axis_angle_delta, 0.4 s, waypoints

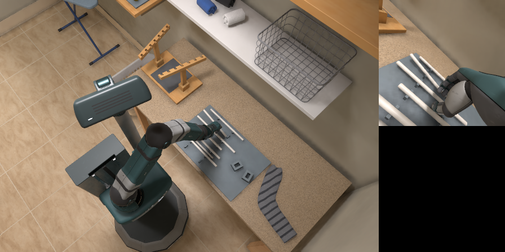R 41 549 84, 0 -1 -100, -1 100 -1, 25, tips 16 28 124, 21 67 125, 4 68 125. Base. Camera 439 81 1531, -32 25 -91, 66 75 -3

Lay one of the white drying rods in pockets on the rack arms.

position: -0.1 3.0 -3.4; rotation: 0.97 0.24 0.05 0.5; gripper: 2.6; thumb: -0.1 -0.2 0.1; index: 0.0 0.0 0.0; middle: 0.0 -0.1 0.0
base: 0.0 0.0 0.0
